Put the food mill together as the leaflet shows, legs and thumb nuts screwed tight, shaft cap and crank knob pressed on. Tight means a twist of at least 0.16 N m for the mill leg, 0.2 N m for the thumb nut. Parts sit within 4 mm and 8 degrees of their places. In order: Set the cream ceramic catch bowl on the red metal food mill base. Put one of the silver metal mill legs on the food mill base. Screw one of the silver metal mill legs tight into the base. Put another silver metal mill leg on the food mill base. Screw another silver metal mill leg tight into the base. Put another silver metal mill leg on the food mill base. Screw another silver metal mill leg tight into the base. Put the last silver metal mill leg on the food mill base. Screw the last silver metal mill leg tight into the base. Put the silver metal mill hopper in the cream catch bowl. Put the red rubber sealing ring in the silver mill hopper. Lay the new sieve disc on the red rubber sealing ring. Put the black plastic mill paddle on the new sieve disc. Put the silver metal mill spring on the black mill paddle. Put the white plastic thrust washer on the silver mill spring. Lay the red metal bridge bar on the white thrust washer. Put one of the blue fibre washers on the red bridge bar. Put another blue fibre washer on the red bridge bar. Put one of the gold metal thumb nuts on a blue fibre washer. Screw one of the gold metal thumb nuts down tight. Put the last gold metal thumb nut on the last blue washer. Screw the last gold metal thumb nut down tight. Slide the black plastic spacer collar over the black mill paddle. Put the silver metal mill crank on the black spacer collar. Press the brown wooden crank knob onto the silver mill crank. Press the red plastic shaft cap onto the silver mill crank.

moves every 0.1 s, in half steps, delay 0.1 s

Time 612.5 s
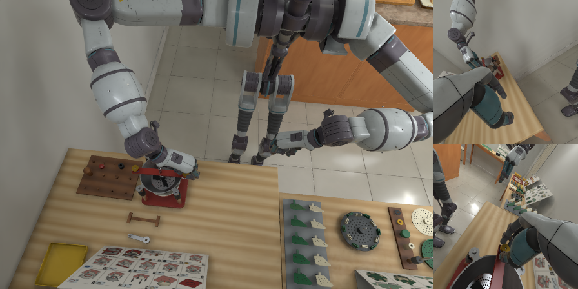C560 R476733350499600501593501464017t521540653i534578655m509577654e409624444 L573723368499600501599501488023t521472653i522412654m509446593e710678380

R503498499498558499500t502507498i499497499m500497499e505450519
R504496500498540499500t501505498i499498499m500498499
R503498499498526499500t501505499m500499500
R501500498498522499500
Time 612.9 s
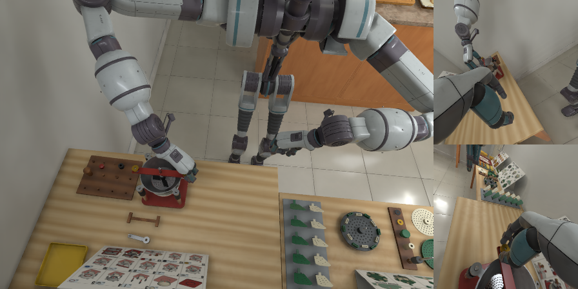C560 R477733350500600501574500433018t521539653i534578655m509576654e411614445 L573723368499600501599501488023t521472653i522412654m509446593e710678380

R501498498500520500500t502509498i499497499m500498499e521446478
R503498499499522502500t502511497i499496499m500497498e533430464
R503500499499522502500t501510497e549412446
R504500500500520500500t501508498i499497499m500498499
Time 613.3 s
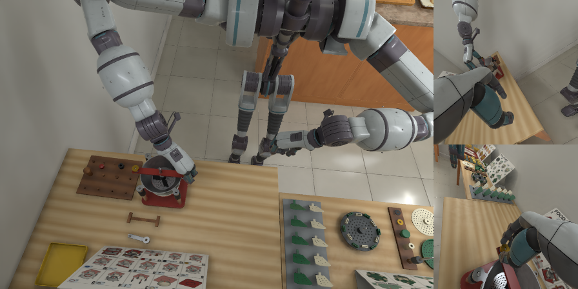C560 R477733350500600500564500423017t521539653i534578654m509576654e417601439 L573723368499600501599501488023t521472653i522412654m509446593e710678380

R503500499500520500500t501510497i499496499m500497499e595382404
R503500499500522500500t502512497i499495499m500496499
R501500498501522503500t503513497e606410404
R501500498501522503500
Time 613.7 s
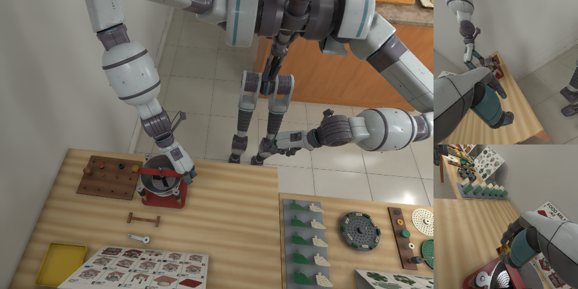C560 R477733350501600500552499415017t521539653i533577654m509576654e435582422 L573723368499600501599501488023t521472653i522412654m509446593e710678380

R501500498499514502500t503512497i500496499
Rt502511497i500497499m500498499
R501500498500502500500t502509497i500498499
Rt502508498m500499499
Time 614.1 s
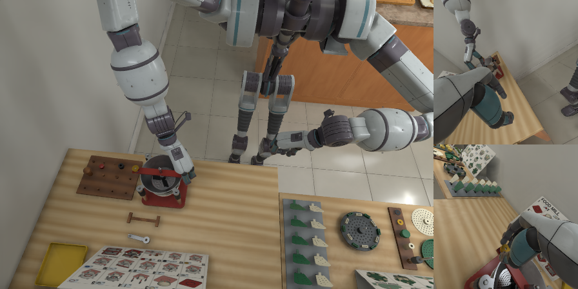C560 R477732350500600499545499411017t521539653i534577654m509576654e442577416 L573723368499600501599501488023t521472653i522412654m509446593e710678381

hold
Rt501509498i499497499m500498499
Rt501505499i500499500m500499500e500500500
R501500498500502500500t500501500i500501500m500500501e503498497
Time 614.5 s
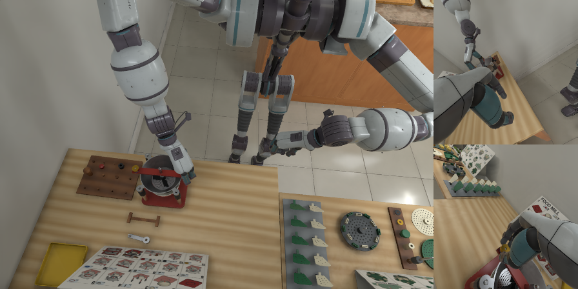C560 R477732349500600500544500410017t521539653i534577654m509576654e442577416 L573723368499600501599501488023t521472653i522412654m509446593e710678381

R503500499500496500500t501500500m500501500e478512517
R503500499500484500500t500499500i500501500m500501500e434544554
R500500500500474500500i500502500m500502499
R497500501500470500500t501500499m500502500
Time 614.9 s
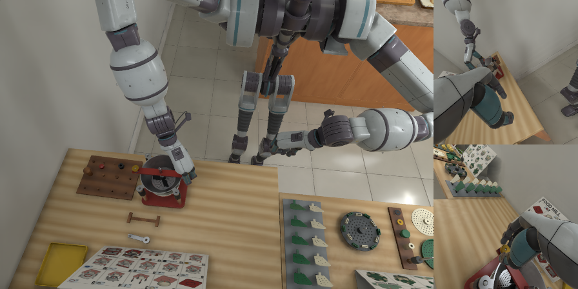C560 R478733349500600500550500413021t520536654i534578654m509577654e432584424 L573724367499600501599502488023t521472653i522412654m509446593e710678381

R497498501500470500500t501498499i500503500m500504500e394616602
R498500499501470498500i500502500m500503500e409620591
R500498500499470497500
R501498498499470497500m500501500e453592548
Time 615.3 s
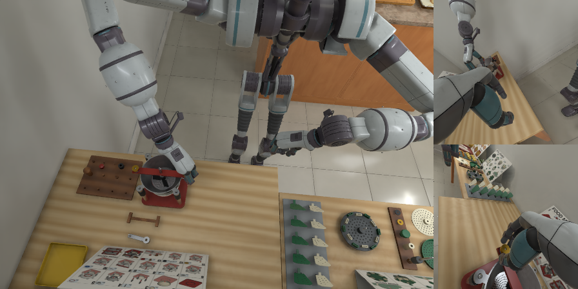C560 R477733350500600500567500426026t521534653i534581654m509581654e415605440 L573723368499600501599501488023t521472653i522412654m509446593e710678380

R501498498498464499500
R500500500500448500500
R497504501501434498500i500501500e482582495
R496500499501426498500
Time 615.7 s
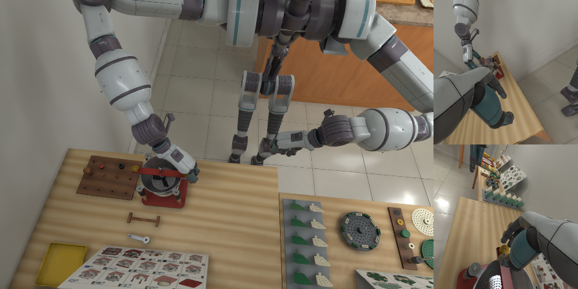C560 R477733350499600500586500449027t521534653i534582654m509581654e409622445 L573724368499600501599501488023t521472653i522412654m509446593e710678381

R500498496501412498500
R501502498500396500500
R501502496500384500500m500501500
R501502496502378501500e557482370
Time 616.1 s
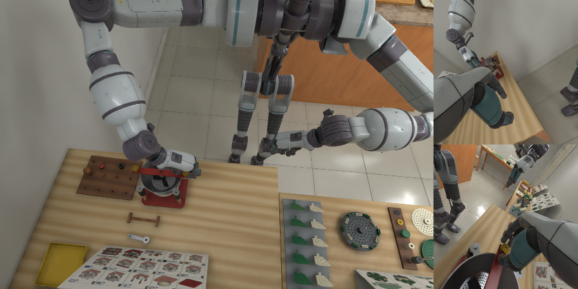C560 R476732350500600498599500511028t521534653i534582654m509582654e413625430 L573723368499600501599501488023t521472653i522412654m509446593e710678380

R503502497502374501500
R504502495502372501500
R505502498501370503500
R505502498500370504500e572470403
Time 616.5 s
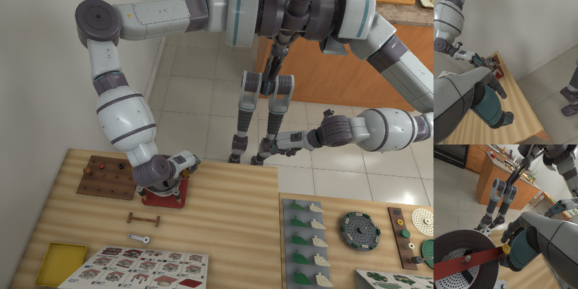C560 R476732349502600499556500583028t521534653i534582654m509583654e425622408 L573723367499600501599501488023t521472653i522412654m509446593e710678380

R505500498500372504500
R505500498499372504500t500499500m500501500
R503500499499400504500t500502500i500497500m500497500
R502500501499446504500t500504500i500496500m500496500
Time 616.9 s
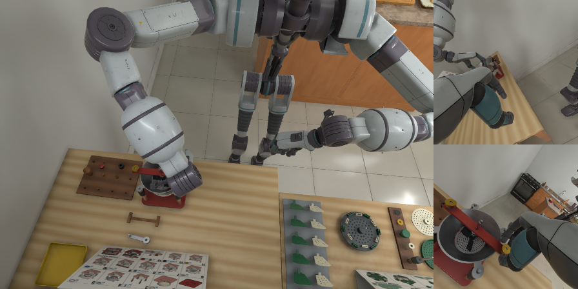C560 R477732349503600500472501596029t521533653i534582654m509583654e435617397 L573723367499600501599501488023t521472653i522412654m509446593e710678380

R499500502500514504500i500496500
R498502499500574504500i500496500m500496500
R496502499501614503500t500498500i500499500m500500501
R494500500502628501500t501503499i499499499m500499499
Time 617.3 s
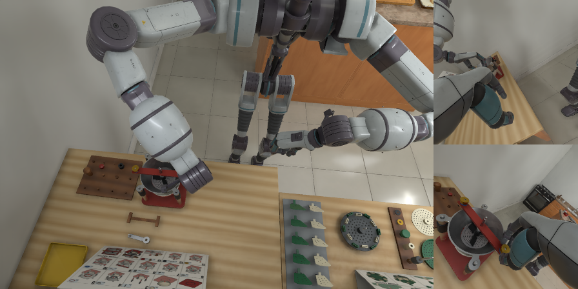C560 R477732349500600500490500600021t521536653i534578654m509578654e432618399 L573723368499600501599501488023t521472653i522412654m509446593e710678381

R496498500500630500500t501509498i499497499m500496498
R497498501500630500500t501513497i499495498m499494497
R499498502500630500500t501510498
R499498502501630498500t501510498i499494499m499493498
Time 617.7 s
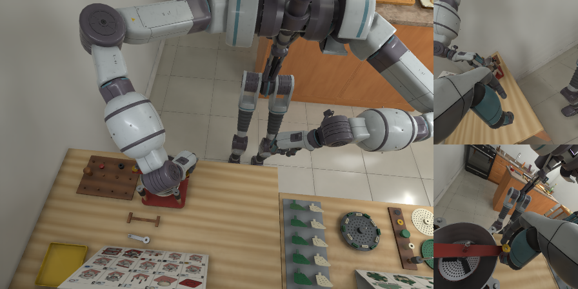C560 R476733349499600500571501571017t522540652i533577654m509579654e420623415 L573723368499600501599501488023t521472653i522412654m509446593e710678381

R502498501499628497500
R502498501499624497500e450508624
R503498499498614499500
R503498497498596499500t501510497
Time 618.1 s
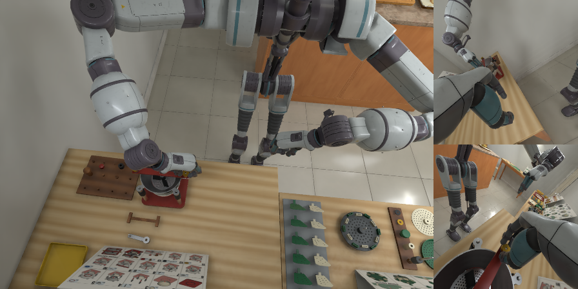C560 R476733350499600501600501493017t521540653i534576654m508578654e411624437 L573723368499600501599501488023t521472653i522412654m509446593e710678381

R503498497496584499500
R501498496496574499500t502506498i499497499m500496498
R501498496498556499500
R503498499498538499500t504509498
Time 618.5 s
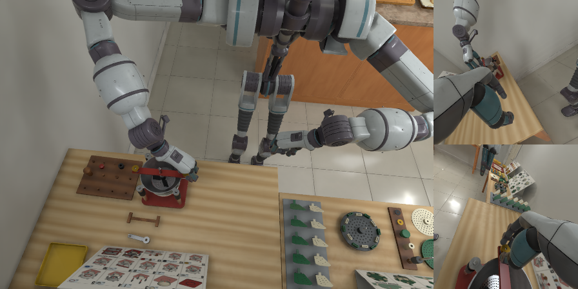C560 R477733350500600500581500441017t520539652i533576654m508577654e409618446 L573723368499600501599501488023t521472653i522412654m509446593e710678381

R503500499499526502500t504510497i499496498m500497499
R503500499499524502500t504509498i499497499
R503500499500522500500t504510498i499496499e534430462
R503500499500524500500t504511497i499496499m500497499e544420453
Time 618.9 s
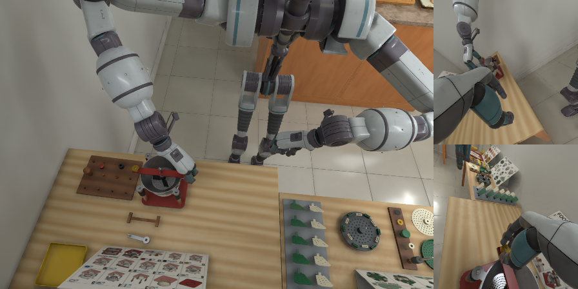C560 R477733350500600500568500426016t520539652i533576654m508576653e414605441 L573723368499600501599501488023t521472653i522412654m509446593e710678380

R503502499500524500500t504512497
R503500499499524502500t505513497i499495499m500496499e596382402
R503502499501522503500e606388398
R501502498501524503500
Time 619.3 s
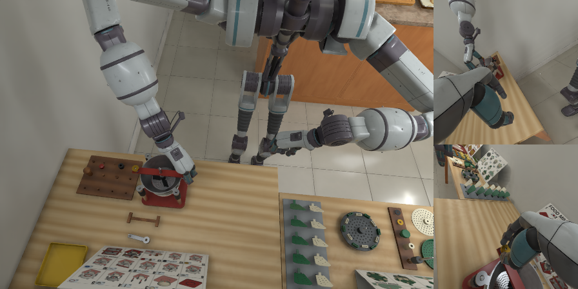C560 R478733350501600500556499417016t518539652i533575654m508577653e429587427 L573723368499600501599501488023t521472653i522412654m509446593e710678380

R501500498499522502500
R499502497499516502500
Rt508514497
hold
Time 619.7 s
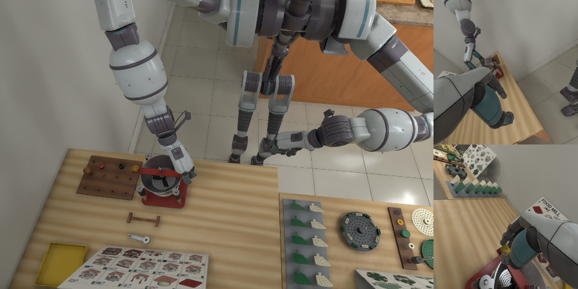C560 R478732350501600499545499411016t518539653i533574654m509576654e441578417 L573723368499600501599501488023t521472653i522412654m509446593e710678380

hold
Rt507511497m500496499
R499502497500502500500t503505499i500498500m500498500
Rt499500500i500499500m500500499e495506502
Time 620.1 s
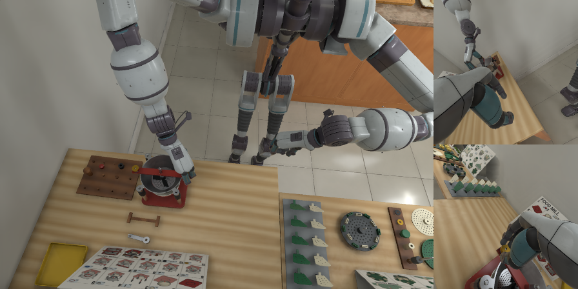C560 R478732350501600499544499410016t519539653i534575654m509577654e441577417 L573723368499600501599501488023t521472653i522412654m509446593e710678381

R499502497502490501500t500499500i500501500m500501500e460528532
R499502497502478501500
R496502499500470500500t501500500i500502500m500502500
R496500500498466499500t501500500i500502500m500502500e393612600
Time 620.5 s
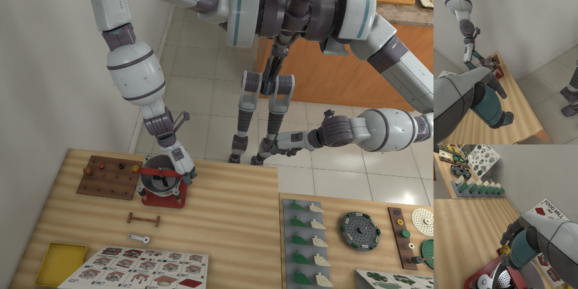C560 R478732349500600500555500416020t518536653i534576654m509578654e429586427 L573723367499600501599502488023t521472653i522412654m509446593e710678380

R496500500500466500500t500498500i500504500m500503500
R500500500501466498500t500497499e426612574
R501500498500466500500t500498500
R503502499501458498500
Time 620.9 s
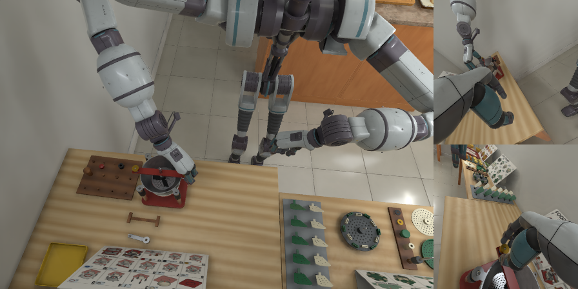C560 R477733350500600500572500431025t518534653i534580654m509580654e414608441 L573724368499600501599501488023t521472653i522412654m509446593e710679380

R499496497498444499500t501500500i500502500m500501500e466600527 Le499498502
R497500501499430497500t502500500
R497500501499420497500t502500500
R498502499501406498500t502500500m500501500e519516424
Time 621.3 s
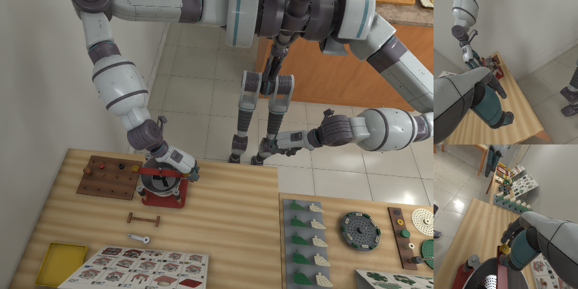C560 R476732350500600499595500469027t520534653i534582654m509581654e409624442 L573723368499600501599501488023t521472653i522412654m509446593e710678380

R501502496503398499500t501501500i500499500m500500501
R507500494503424499500t501505500i500496500m500501500
R505504498502462501500t501504500
Rt500504500i500495500
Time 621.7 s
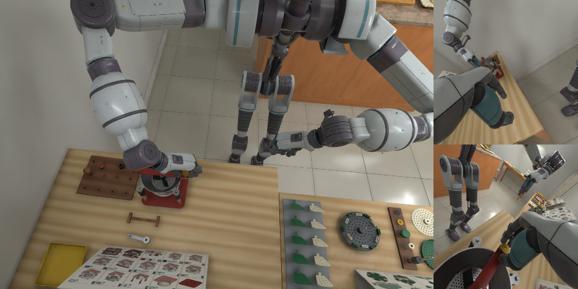C560 R477733349501600499598500520023t521537653i534579655m509582654e414624428 L573724367499600501599501488023t521472653i522412654m509446593e710678381

Rt500499500i499500500
Rt501506498i499496498m500497499
R500502500t501512497i499494498m500494498
hold
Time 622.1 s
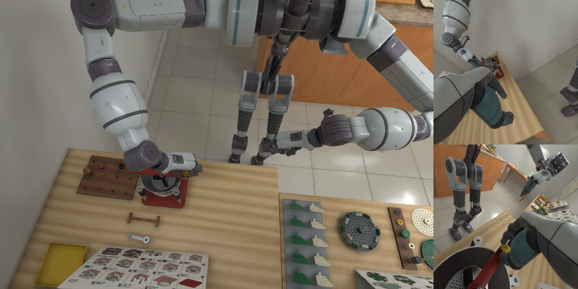C560 R476733350500600499598500520019t521539652i533578654m509580653e414623428 L573723368499600501599501488023t521472653i522412654m509446593e710678381

hold
R503500499500504500500t501512497i499493498m500496499
R503500499500510500500t501515495i499491497m500495498
R503500499500520500500t501518494i498490497m500493498
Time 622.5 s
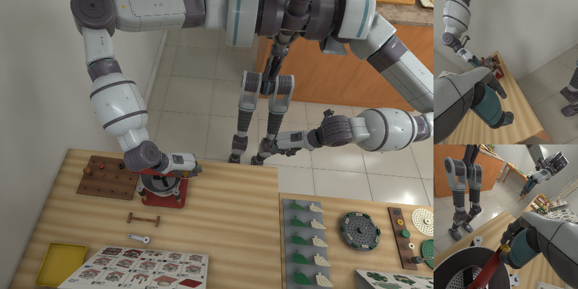C560 R476733349500600500598500517017t522540652i534577654m509579653e414623429 L573723368499600501599501488023t521472653i522412654m509446593e710678381

R503500499500530500500t502520493i498489497m500492497
R503500499500544500500t502523492i498488496m499491497
R503500499500554500500t503524491i498488496m499490496
R503498499500558500500t505525491i498487496m499489496
